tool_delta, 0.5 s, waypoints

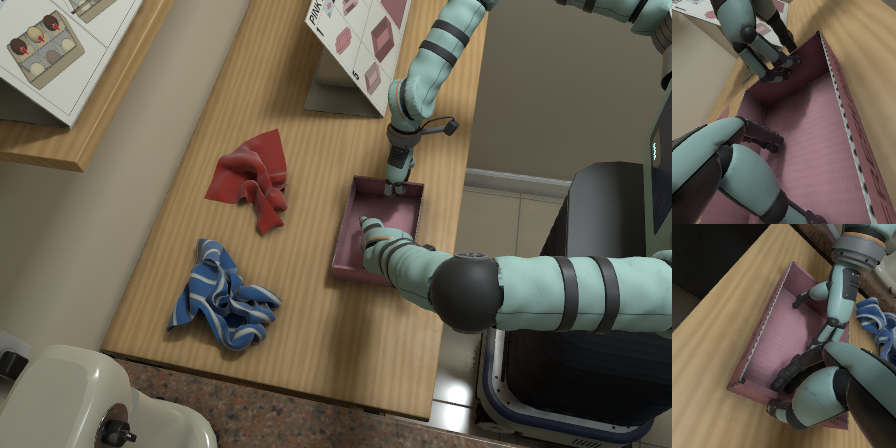R 48 986 662, 13 96 23, -51 26 -82, 11, tips 11 32 103, 19 51 103, 4 60 102. L -14 1026 537, -2 100 2, 31 3 -95, 81, tips 14 7 103, 18 -90 104, 4 -88 106. Base. Camera 1038, -8 86 50, 100 9 0

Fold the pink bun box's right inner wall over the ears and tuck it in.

R491476482495497484527t502483501i499511502m500509503 L501503512497501500499t500500500i500500500m500502501 B500500500
